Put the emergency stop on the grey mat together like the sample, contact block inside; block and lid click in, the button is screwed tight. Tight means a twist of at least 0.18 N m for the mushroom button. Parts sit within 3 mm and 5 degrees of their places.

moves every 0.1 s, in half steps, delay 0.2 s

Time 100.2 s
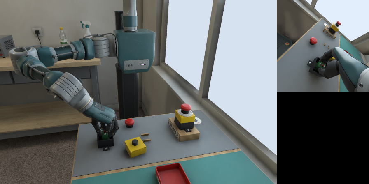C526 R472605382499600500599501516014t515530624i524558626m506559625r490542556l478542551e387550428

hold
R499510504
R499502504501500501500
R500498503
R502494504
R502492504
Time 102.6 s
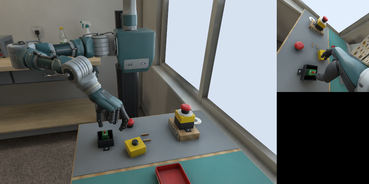C526 R479594379494599487598503479065t515506624i524587626m506586625r490540563l479539557e387544429

R561500480474572517500
R563502479474572520500
R556512480478564521500
R546518485482554519500
R529520492489538515500
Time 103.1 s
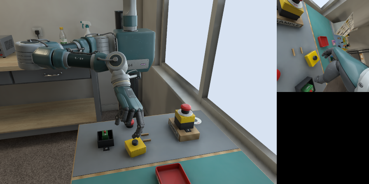C526 R493593374471593476567501426078t515500624i524593625m506593625r490540566l478539559e408541412

R517516496493522510500
R506510500
hold
hold
R501500501500500500500
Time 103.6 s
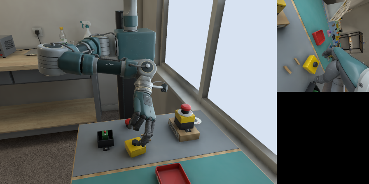C526 R500597371455587479542500409078t515500624i524593625m506593625r490540566l478539559e428542403

hold
hold
R502508504
R500518503
R501532501
R500540500500502500500
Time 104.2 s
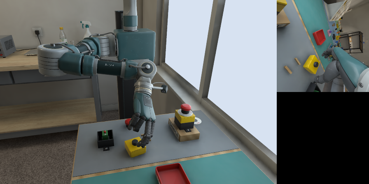C526 R500599371455587479542500409078t515500624i524593625m506593625r490540566l478539559e428542403

R500542503
R500534503e501516499
R503522503e503508500
R501510501499500499500e500504500
R501504501e500504500
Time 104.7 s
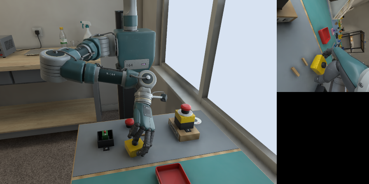C526 R500607371455587480541500409078t515500624i524593625m506593625r490540566l478539559e429547402

hold
hold
Rt500505500i500495500m500495500
hold
Rt500505500m500495500
Rt500505500i500495500m500495500
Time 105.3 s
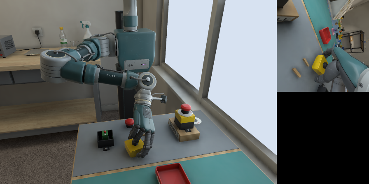C526 R500609371455587479541499409074t515502624i524591625m506591625r490540566l478539559e429548402

Rt500505500i500495500m500495500
Rt500505500i500495500m500495500
Rt500505500i500495500m500495500
Rt500505500i500495500m500495500
Rt500504500i500495500m500495500
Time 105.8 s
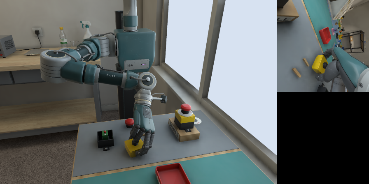C526 R500609371455587479541499409059t515509624i524583625m506583626r490540566l478539559e429548402

Rt500501500i500499500m500499500
Rt501513499i500495499m500495498r500500499l501500499
Rt502525496i499489499m500489497r500500497l501500497
Rt502533493i499485498m500485496
Rr500500497
R500492503t502533493i499483497m499483496r500500497l500500498
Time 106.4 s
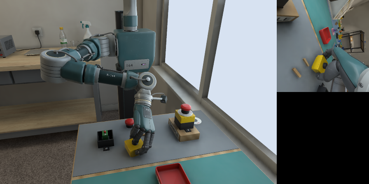C526 R500609371455587479541499409053t515512624i524580625m506580625r490540564l479539557e429548402

R499482504500498500500l500500498
R492462506500488500500r500500497l500501498
R481438512500474500500r500500497l500501498
R464424519500456500500
R452426526500438500500m500484496r500501498l500501498e374460561
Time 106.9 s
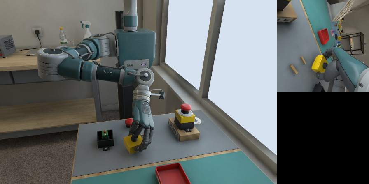C526 R499605371456587478544500410052t515513624i524580625m506580625r490540561l479540555e427546403

R443444529500426500500
R439468531500420500500
R439488528501422499500r500501499l500501499
R445498525501430499500e401508602
R450500522501436499500e425506591
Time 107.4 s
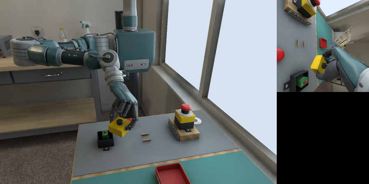C526 R485590377477586456588500453052t515513624i524579625m506579625r490541558l478541552e396539420

R454504518501440499500r499501499l500500499
R454510518501442499500
R461520513499452499500
R472534510499466499500
R485540508501480499500
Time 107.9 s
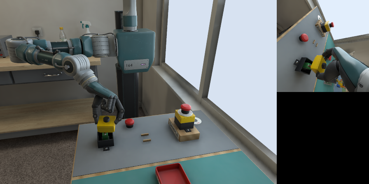C526 R473591382504587450600500507052t515513624i524579625m506579625r490542556l478542551e378543442

R495534506
R499522504
hold
R501500501
hold
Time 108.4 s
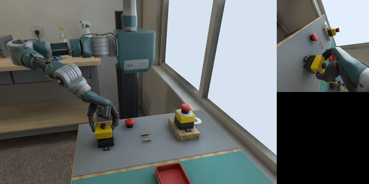C526 R470599383511587451598499520052t515513624i524579625m506579625r490542556l478542551e375546446

R503498503499498501500
hold
hold
R506498500501500501500
R507498498
R508498497501500501500
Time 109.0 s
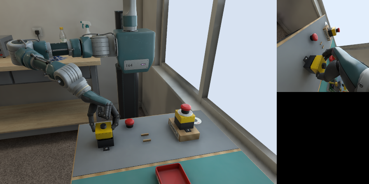C526 R470599383511587451598500521052t515513624i524579625m506579625r490542556l478542551e376546446

R508500497503500503500
hold
R504498501
hold
hold
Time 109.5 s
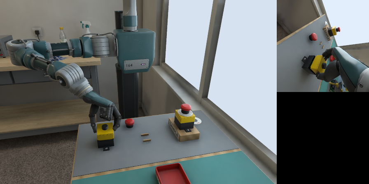C526 R472599382509588453598501521052t515513624i524579625m506579625r490542556l478542551e377545443

R502502504
R502504504
R502506504
R501506501
R501508501t503534492i498484497r500501499
R501508501
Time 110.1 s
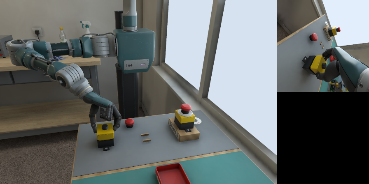C526 R472599382509588453598501521052t515512624i524579625m506579625r490542556l478542551e377545443

R503510500
R503512500
R503512500
R503514500i498485498m500486497
hold
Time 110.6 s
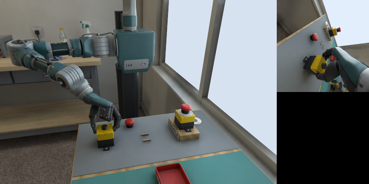C526 R471600382510587452598500521051t515512624i524578625m506579624r490543556l478542551e377546443

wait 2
R504508498
R507504498
R506504500
R503506503
R501506501
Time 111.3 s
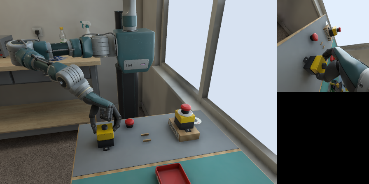C526 R472600382510587453598501521052t515512624i523578625m506578624r490543556l478542551e377546443

R500506500
R500506497
R501506496
R503506494
R505506494
R506506497
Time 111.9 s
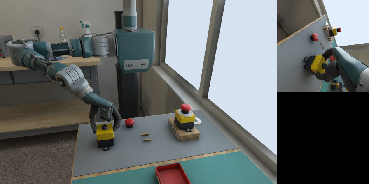C526 R471600382510588453598500521052t515512624i523579625m506579624r490543556l478542551e377546443

R506506500
R506508500
R503510500
R503512500
R503514500
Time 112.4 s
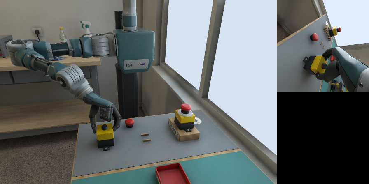C526 R471600382510587452598501521052t515512624i523578625m506578624r490543556l478542551e377546443

hold
hold
R503506497
R503500497
R503494497
R504490498
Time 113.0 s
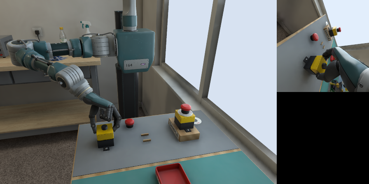C526 R471600382510587452598500521052t515512624i523578625m506578624r490543556l478542551e377546443

R503492500
hold
hold
hold
hold
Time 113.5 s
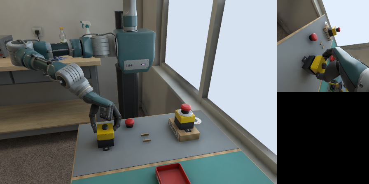C526 R472599382509588453598501521052t515512624i523579625m506579625r490543556l478542551e377546443

hold
R500498503
hold
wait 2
R504502501
R506504500499496499500
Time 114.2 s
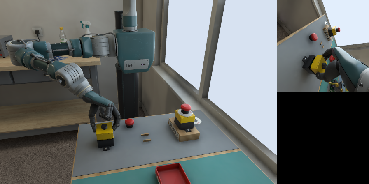C526 R471599382509588453598501521052t515512624i523579625m506579625r490543556l478542551e377546443

R504506501
R501504501
R501506501
R501506501
R501508501e500496500
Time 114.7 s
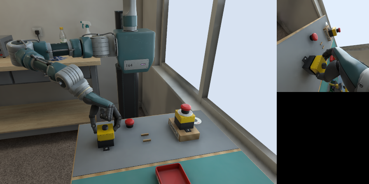C526 R472600382511587452597500522052t515512624i523579625m506579625r490543556l478542551e377546443

R501510501e500496500
R501512501e500500500
R501514501e501502499
R501514501
R501514501
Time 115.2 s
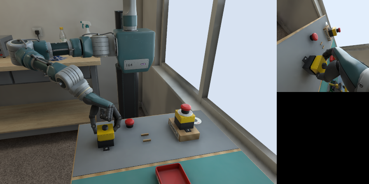C526 R472600382511587452597500522052t514512624i523579625m506579625r490543556l478542551e377545443

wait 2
R504510501t503534492i500484498m500486498
R504506501
R503506503
R502508504
R499508504
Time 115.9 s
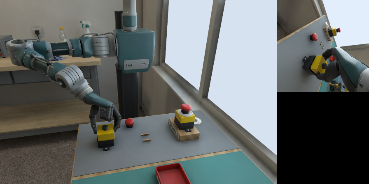C526 R472600382511587452598500522052t514512624i523579625m506579625r490543556l478542551e377545442

R497508503
R499508501
R499508499
R501508499
R504508498
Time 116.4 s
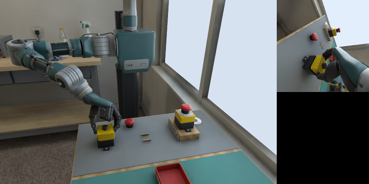C526 R472600382512587452597499522052t514512624i523579625m506579626r490543556l478542551e377545443

R506508500
R506508503
R503510503
R500512503
R500514503t504534492
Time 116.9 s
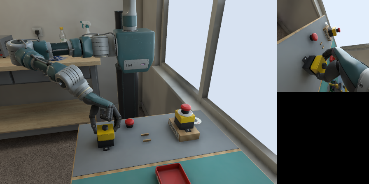C526 R472600382511587452598500522052t514512624i524579625m506579626r490543556l478542551e377545442

hold
R501514501
R501516501503500503500
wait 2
R501508501
R501502501
R501496501
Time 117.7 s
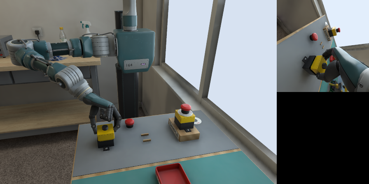C526 R472600382512587452598499522052t514512624i523579625m506579626r490543556l478542551e377545443

R501492501
R501492501
hold
hold
R502498504
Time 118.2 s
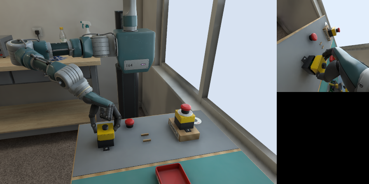C526 R472599381511588453597500522052t515513624i524579626m506580626r490543556l478542551e377545442

hold
R499500504500498500500t504533492m499484496
R497502506500494500500
R499504504
R500506503
R503506503
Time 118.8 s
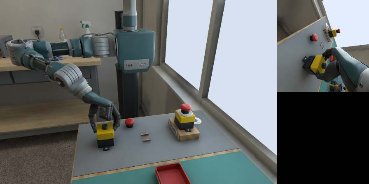C526 R471599382512588453597500525052t516513624i524580626m506579626r490543556l478542551e377545443

R503506503
R503508503
R501508501
R501510501
R503512500
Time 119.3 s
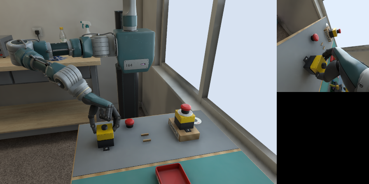C526 R471600382512587453597500525052t517512624i524579626m506579626r490543556l478542551e377545443

R503506503
hold
hold
R504502501t501533492m500486496
R507498501
R506498503
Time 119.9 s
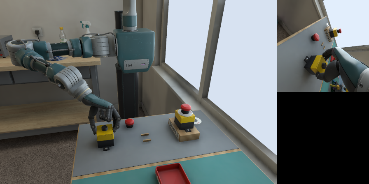C526 R471601382512587453597500525052t516512624i524579626m506579626r490543556l478542551e377546443

R503498506
R500500506
R499500501
hold
R500498497
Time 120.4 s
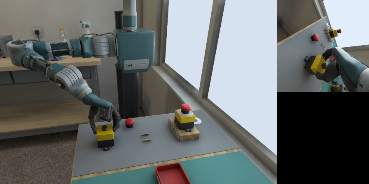C526 R471601382512588453597500525052t516512624i524579626m506579625r490543556l478542551e377546443

R503500497
R506500497
R507500501
hold
R504502501
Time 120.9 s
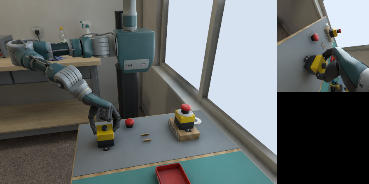C526 R471601382512588454597500525052t516512624i524579626m506579625r490543556l478542551e377546443

R503504503
R501506501
R501506501
R501506501
hold
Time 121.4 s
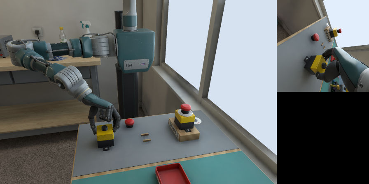C526 R471601382512588453597500525052t516512624i524579626m506579625r490543556l478542551e377546443

Rt500533492m500486497
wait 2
R503500500
R503492500
R503488500
R504484501
hold
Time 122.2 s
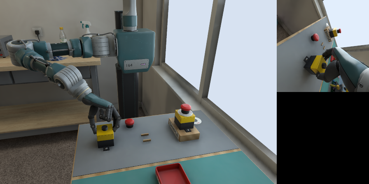C526 R471600382512588454597500525052t515513624i524579626m506579626r490543556l478542551e377546443

R503494503
hold
hold
R499498504498502496500
R497498506497502492500t504533492m500484496
R496500507495502490500
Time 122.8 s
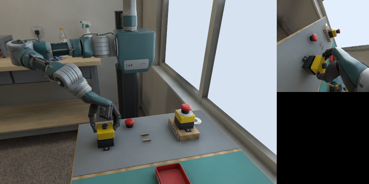C526 R471599382512588453597500525052t513513624i524579626m506580626r490543556l478542551e377545443

R497500506497504492500
R500500506
R502500504499500499500
hold
hold
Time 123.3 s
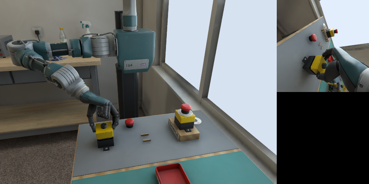C526 R471599383517586451597494522052t514513624i524579626m507580626r490543556l478542551e375547447

hold
R501500501
Rt505533492
R503502503
R503502503
R502504504
R500504503
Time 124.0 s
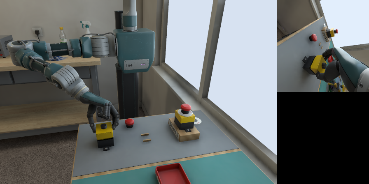C526 R471599383517585451597494523052t516513624i524579626m507580626r490543556l478542551e375547447

R500506503
R501508501
R503508503
hold
hold
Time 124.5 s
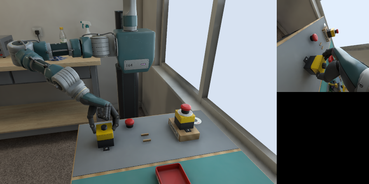C526 R471600383517585451597494523052t515513624i524579626m507580626r490543556l478542551e375547447

R501504501500498500500
R501502501
R501502499499498501500
R501502499497498500500
R501502499496498499500
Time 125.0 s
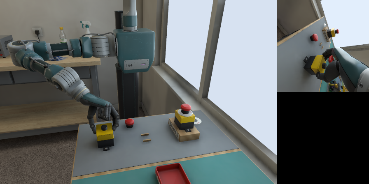C526 R471600383517585451597494523052t515513624i524580626m507580626r490543556l478542551e375547447

R503504500496498499500
R501504501493498499500
R502502504493498499500
R502504507493500499500
R502504507494500497500
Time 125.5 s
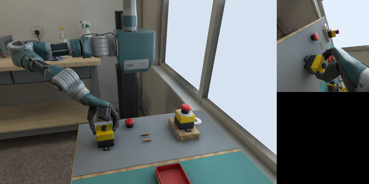C526 R471601382518583448597495525052t517513624i524580626m507580626r490543556l478542551e375547447

R500502506496500499500
R502502504
hold
hold
R502506504
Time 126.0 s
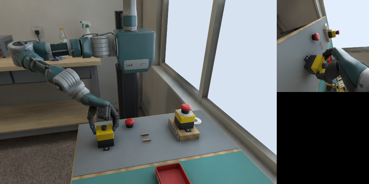C526 R471601382519581444597495526052t516513624i524580626m507580626r490543556l478542551e374548449

R502510504
R502512504
R502516504
R503518503
R500518503
hold
